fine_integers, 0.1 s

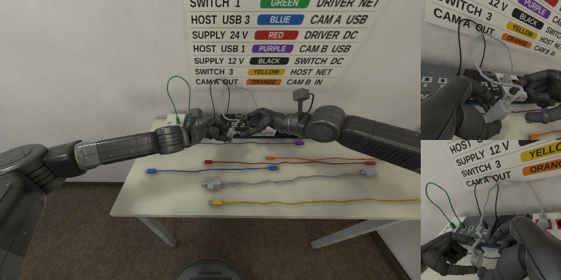R 544 -113 150, 1 81 -58, 100 0 1, 26, tips 15 19 124, 15 75 125, 6 44 74, -10 40 66, -22 39 59. L 545 -64 114, 3 -86 -52, -100 -1 -4, 19, tips 15 -30 124, 24 -64 125, 6 -63 125, -10 -43 56, -22 -42 51. Base. Head 0 35. Camera 166 -1 464, 71 0 -70, 0 -100 0
54362,-11341,15037,-16515,-16524,-8590,2574,1508,1859,12426,1511,7482,12547,639,4383,7416,-1004,3996,6588,-2151,3890,5936,54468,-6399,11362,15992,-16156,9401,1898,1520,-2991,12420,2353,-6437,12524,566,-6341,12539,-988,-4299,5614,-2186,-4178,5060,0,0,0,17,6107

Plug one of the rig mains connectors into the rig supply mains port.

54373,-11371,15026,-16531,-16512,-8586,2566,1533,1816,12425,1550,7485,12550,638,4384,7389,-1017,4004,6530,-2136,3901,5948,54476,-6416,11342,15988,-16142,9400,388,1669,-5189,11629,2171,-5304,12147,565,-5241,12040,-1005,-4279,5605,-2151,-4180,5050,0,5,2,17,6102
